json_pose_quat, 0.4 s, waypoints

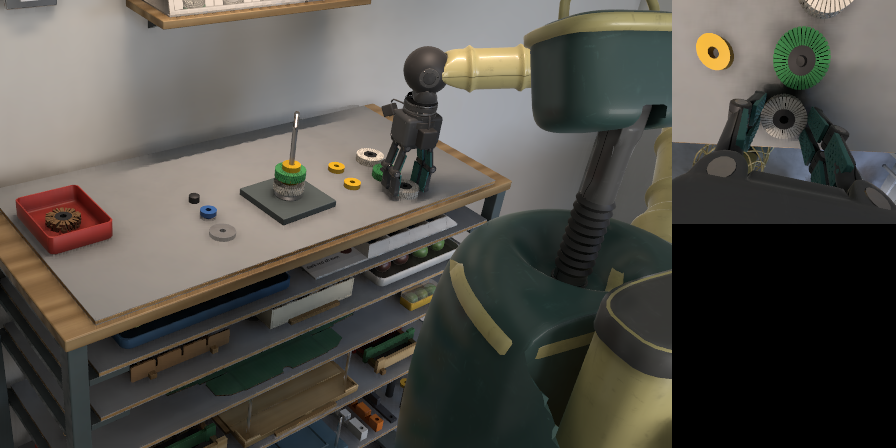R 640 -176 36, 0 0 -100, -1 -100 0, 55. Camera -475 659 756, 73 -45 -52, -46 -88 12
{"arm": {"position": [0.640, -0.176, 0.036], "rotation": [0.000, -1.000, 0.003, 0.000], "gripper": 0.055}}

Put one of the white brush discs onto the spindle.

{"arm": {"position": [0.641, -0.175, 0.177], "gripper": 0.050}}
